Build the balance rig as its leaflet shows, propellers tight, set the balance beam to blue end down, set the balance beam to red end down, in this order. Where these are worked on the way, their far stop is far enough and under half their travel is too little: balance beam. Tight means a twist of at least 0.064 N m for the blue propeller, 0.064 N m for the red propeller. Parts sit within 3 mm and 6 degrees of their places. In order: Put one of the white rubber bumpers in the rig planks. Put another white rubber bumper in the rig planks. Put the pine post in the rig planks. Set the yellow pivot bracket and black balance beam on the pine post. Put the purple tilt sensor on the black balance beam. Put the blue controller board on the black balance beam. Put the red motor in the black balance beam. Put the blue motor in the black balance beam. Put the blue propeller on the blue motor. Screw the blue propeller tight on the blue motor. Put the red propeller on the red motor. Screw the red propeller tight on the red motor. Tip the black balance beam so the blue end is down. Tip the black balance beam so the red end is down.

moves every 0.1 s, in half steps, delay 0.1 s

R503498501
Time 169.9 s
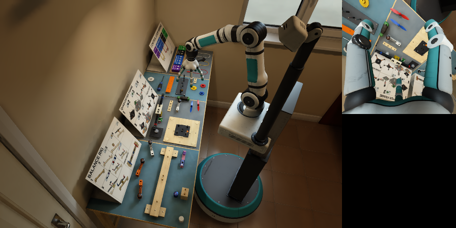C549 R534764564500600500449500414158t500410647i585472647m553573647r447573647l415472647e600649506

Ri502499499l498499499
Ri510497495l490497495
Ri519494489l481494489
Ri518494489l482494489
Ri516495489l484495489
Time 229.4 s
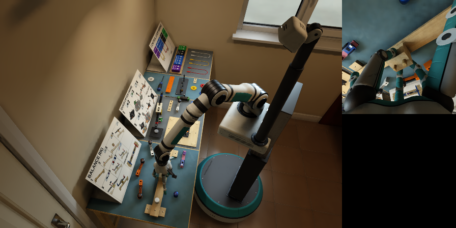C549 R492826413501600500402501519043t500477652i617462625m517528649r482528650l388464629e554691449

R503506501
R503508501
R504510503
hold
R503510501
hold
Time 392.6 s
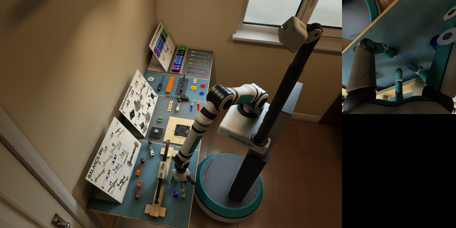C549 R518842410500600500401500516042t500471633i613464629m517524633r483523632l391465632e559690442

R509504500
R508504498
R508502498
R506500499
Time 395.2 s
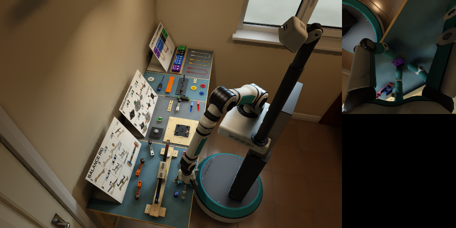C549 R527844409500600500412500547042t500471632i613464629m517524633r483523632l391465632e562690438

hold
hold
R504500503
hold
hold
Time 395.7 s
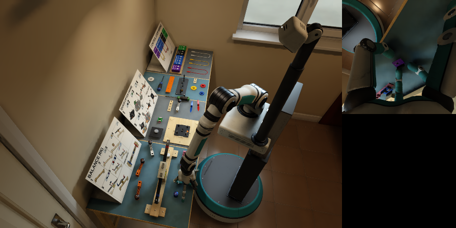C549 R527845409500600500411500547042t500471632i613464629m517524633r483523632l391465632e561691438

hold
Rt500504500m498497500r502497500
Rt500505500m497496500r503496500
Rt500505500m497496500r503496500
Rt500504500m497496500r503496500
Rt500504500m497496500r503496500
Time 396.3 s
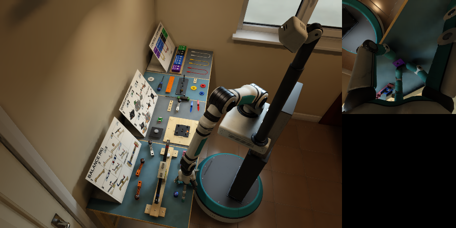C549 R527845409500600500411500547034t500475632i613464629m515520633r485520633l391465632e561691438

Rt500504500m497496500r503496500
Rt500504500m497496499r503496500
Rt500504501m497495500r503496500
Rt500504500m497496500r503496500
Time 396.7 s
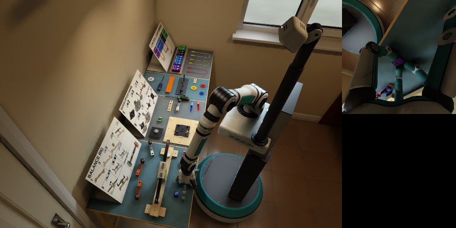C549 R527845409500600500411500547024t500480632i613464629m512516633r488516633l391465632e561691438

Rt500500499m499500500r501500500
R503500501t500506494i497501502m496495495r504495495l498499498
Rt500513489i495501504m493490490r507490490l501500500
Rt500517487i494502505m491486487r509486487l504501503
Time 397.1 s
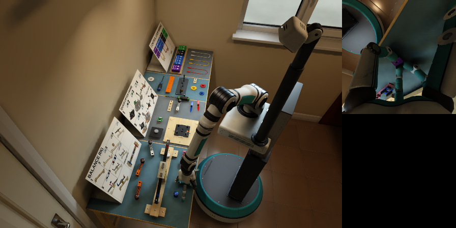C549 R527845409500600500411500547019t500482632i612464629m510514633r490514633l391465633e561691438

Rt500514491i494502504m494488491r506489491l505502504
Rt500509495i494502505m494492494r506492494l504501503
Rt500508496i494502504l502501502
Ri495501504m493492493r507492494
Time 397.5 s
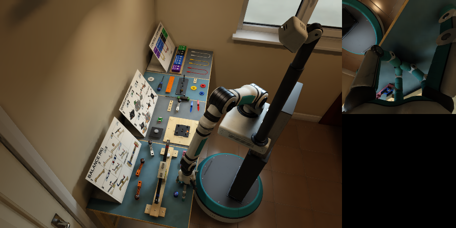C549 R527845409500600500411500547002t500492625i605466635m506507628r494507627l398467638e561691438

Rt500509495i494502504m492491492r508491492l502501501
Rt500509494i494502504m492490491r508490491
Ri509497493l493498494
Ri512496490l490497491
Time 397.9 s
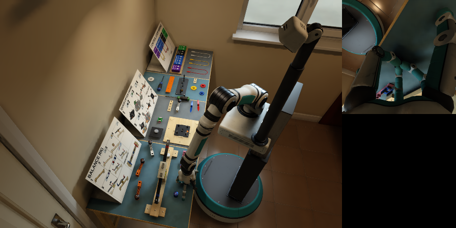C549 R527845409500600500412500547002t500493627i601467638m506507629r494507629l399467639e562690438

Ri513496489l491497492
Ri506498495l498499498
Ri501500499l503501503
hold
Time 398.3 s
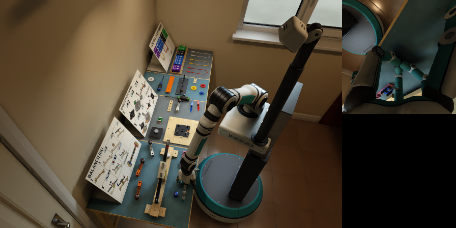C549 R527845409500600500412500547002t500493627i613463628m506507630r494507630l390464631e562690438

Ri498501502
hold
hold
hold
R501498502
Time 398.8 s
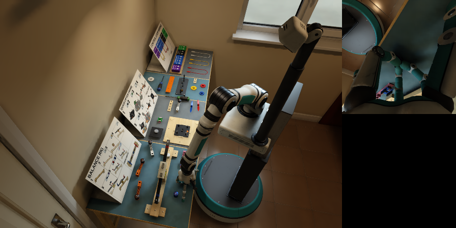C549 R527845409500600500412500547002t500493627i612464630m506507630r494507630l394465635e562690438

R501494502
R501494502
hold
hold
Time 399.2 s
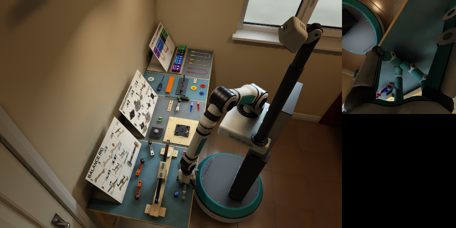C549 R527844409500600500411500547001t500492628i612464630m506507630r494507630l394465635e562690439

hold
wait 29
R500488500
R497476499502498499500
R497462499
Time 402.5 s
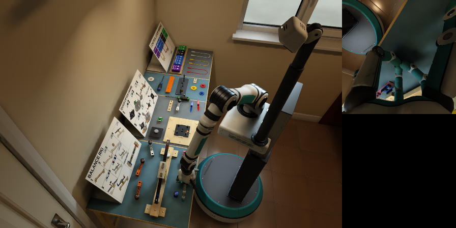C549 R526842409500600500411500546001t500492628i612464630m506507630r494507630l394465635e562689439

R496452497504498500500
R494446496506494499500
R490444494507492496500
R486442489509492495500
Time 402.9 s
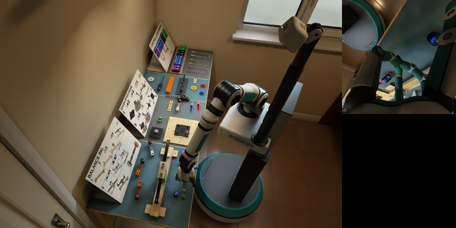C549 R525832408501600504410499543001t500492628i612464630m506507630r494507630l394465635e565683441

R479442486512490496500
R477442485513488495500
R478440487512488494500
R480442488511490495500
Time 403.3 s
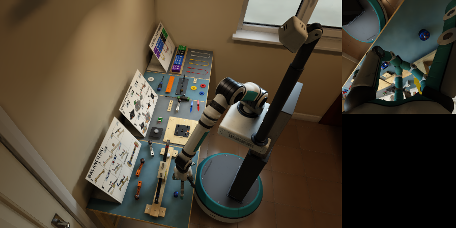C549 R520819405504599513407499536001t500492628i612464630m506507630r494507630l394465635e568680442

R479444486512490496500
R472448485512490496500
R466454486511490495500
R462456488509492495500
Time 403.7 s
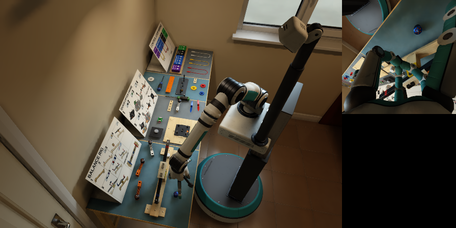C549 R515807402506598521404500528001t500492628i612464630m506507630r494507630l394465635e569679441

R459454490510492497500
R459462494508492498500
R456476498508492498500
R450492503506494499500
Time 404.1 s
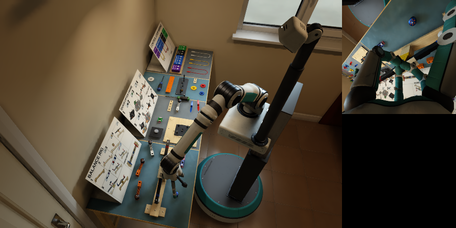C549 R505799400507596528402501522001t500493628i612464630m506507630r494507630l394465635e566683440

R445508506504496498500
R444516508504498498500
R446518509503498501500
R462524513
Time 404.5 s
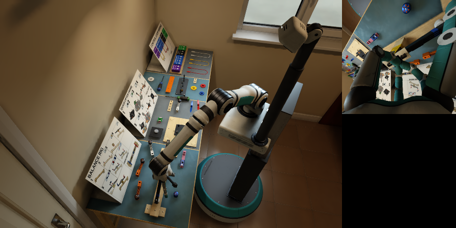C549 R493801401508594532402502520001t500493628i612464630m506507630r494507630l394465635e559693439

R480528514500498500500
R490526512
R495518507
R498508505
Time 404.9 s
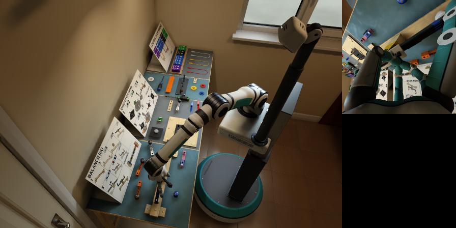C549 R488807403508594532402502519001t500493628i612464630m506507630r494507630l394465635e555700439

hold
hold
hold
R504500500
R506502499
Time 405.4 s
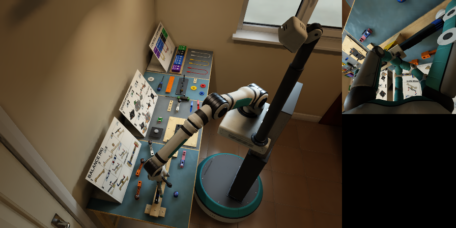C549 R487808404508594532402502519001t500493628i612464630m506507630r494507630l394465635e555701439

R505502502
R504502503
hold
hold
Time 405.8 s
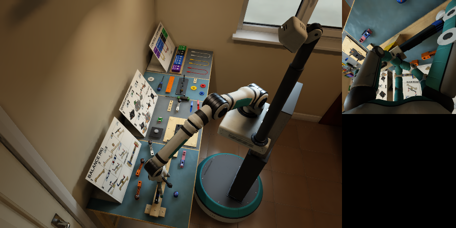C549 R488809404508594532402502518001t500493628i612464630m506507630r494507630l394465635e555701439

hold
R504500503
R505502504
R503504505
R503504505
R505504504
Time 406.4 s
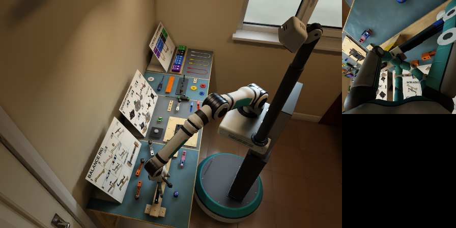C549 R488809404508594532402502518001t500493627i612464630m506507630r494507630l394465635e555701439

R505506504
hold
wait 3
R502504504
hold
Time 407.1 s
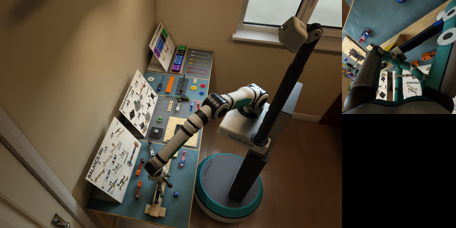C549 R488809404508594532402502519001t500493627i612464630m506507630r494507630l394465635e555701439

hold
R500502504
hold
R500502504
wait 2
R500504504
R500506504
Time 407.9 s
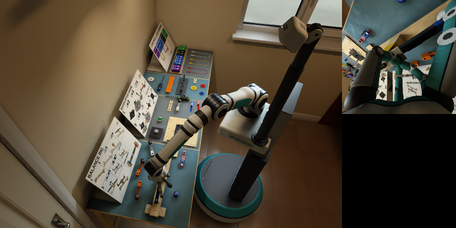C549 R488810404508594532402502519001t500493627i612464630m506507630r494507630l394465635e555702439

R500508504
R501510506
R501510506l498499498
R501510506
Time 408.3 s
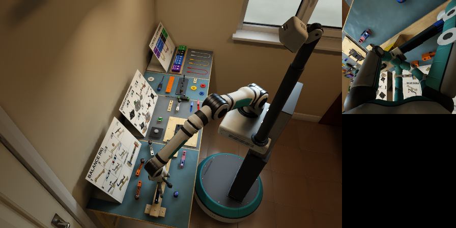C549 R488810404508594532402502519001t500493627i612464630m506507630r494507630l394465635e555702439

R503508505
Rl499500500
Rl501500501
Rl500500501
